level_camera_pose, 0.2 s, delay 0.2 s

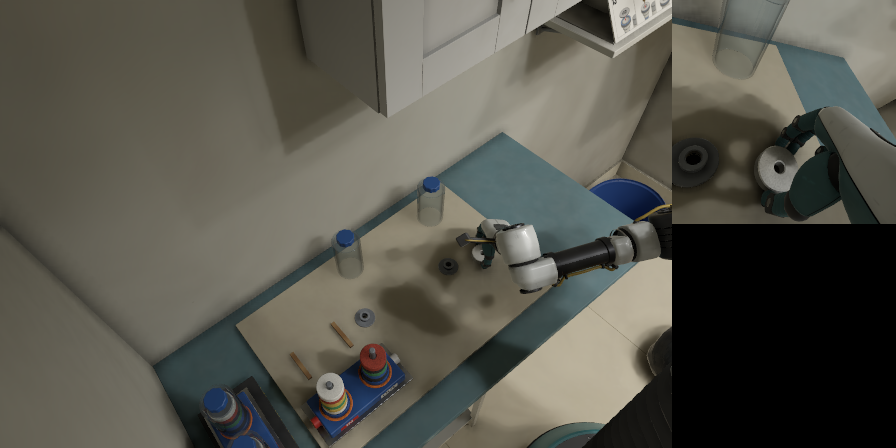R 233 1076 690, -11 99 1, 8 0 100, 49, tips 15 14 125, 24 78 126, 6 77 126, -10 40 66, -21 39 60. Base. Camera 1965, -9 80 60, 99 12 0
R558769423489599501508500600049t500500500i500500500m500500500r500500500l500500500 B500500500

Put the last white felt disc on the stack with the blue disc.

R558767422489599501507500600031t501508499i499493499m500494498r500500498l500500498
